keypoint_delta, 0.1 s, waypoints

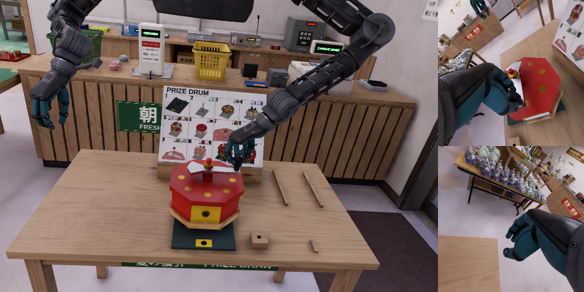R -414 374 753, 0 100 0, -44 0 -90, 22, tips 15 29 124, 24 66 126, 7 65 125, -10 41 66. L 112 479 820, 0 100 -1, 98 0 22, 23, tips 15 -28 124, 24 -66 125, 5 -65 125, -10 -43 56. Base. Camera 1516, 5 47 88, 99 -10 0

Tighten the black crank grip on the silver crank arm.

R500501500499500501499500501t500500500i500500500m500500500r500499500 L499499501485501484515501519t502492498i499505500m500504499r500500500 B500500500
